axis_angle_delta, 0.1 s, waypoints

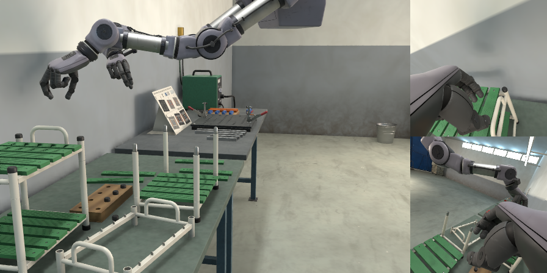R 568 -87 412, -31 34 -89, 10 94 32, 34, tips 15 22 124, 23 71 126, 5 71 125, -11 40 66, -27 38 60. L 769 235 414, 19 -16 -97, -94 -32 -14, 34, tips 15 -22 125, 23 -71 125, 5 -71 125, -11 -40 66, -27 -37 59. Base. Camera 565 1523 556, -17 -96 -21, -99 17 0

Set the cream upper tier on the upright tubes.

right position: 0.0 0.1 0.0; rotation: -0.03 -0.02 -1.00 0.9; gripper: 3.4; thumb: 0.0 0.0 0.0; index: 0.0 0.0 0.0; middle: 0.0 0.0 0.0; ring: 0.0 0.0 0.0; little: 0.0 0.0 0.0
left position: 0.0 -0.1 -0.1; rotation: -0.52 0.17 -0.84 0.5; gripper: 3.4; thumb: 0.0 0.0 0.0; index: 0.0 0.0 0.0; ring: 0.0 0.0 -0.1; little: 0.0 0.0 -0.1
base: 2.0 2.0 13.6
